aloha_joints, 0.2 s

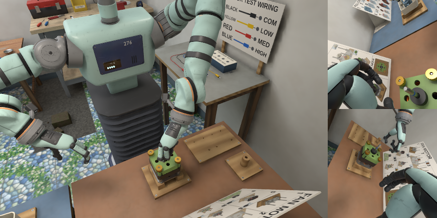R joints 41 86 -26 121 122 -71 3, 423 -253 212, 0 0 -100, 50 86 0, 65, tips 12 1 104, 20 78 105, 5 79 105. L joints 132 33 -136 100 -6 6 136, 508 1 170, -1 0 -100, -55 84 0, 17, tips 14 -18 90, 14 -61 92, 6 -36 62. Torso joints 242. Base. Camera 833 -146 664, -69 30 -66, 43 90 -5
[2.307, 0.582, -2.382, 1.740, -0.105, 0.113, 2.379, 0.22, 0.014, -0.018, 0.090, 0.014, -0.061, 0.092, 0.006, -0.036, 0.062, 0.723, 1.499, -0.448, 2.119, 2.130, -1.236, 0.056, 0.80, 0.012, 0.001, 0.104, 0.020, 0.078, 0.105, 0.005, 0.079, 0.105, 0.242, 0.000, 0.000, 0.000]

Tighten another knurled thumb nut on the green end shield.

[2.446, 0.445, -2.525, 1.827, 0.151, -0.093, 2.629, 0.22, 0.015, -0.018, 0.090, 0.014, -0.061, 0.091, 0.006, -0.037, 0.062, 0.723, 1.500, -0.448, 2.120, 2.130, -1.235, 0.056, 0.80, 0.012, 0.001, 0.104, 0.020, 0.079, 0.105, 0.005, 0.078, 0.105, 0.242, 0.000, 0.000, 0.000]
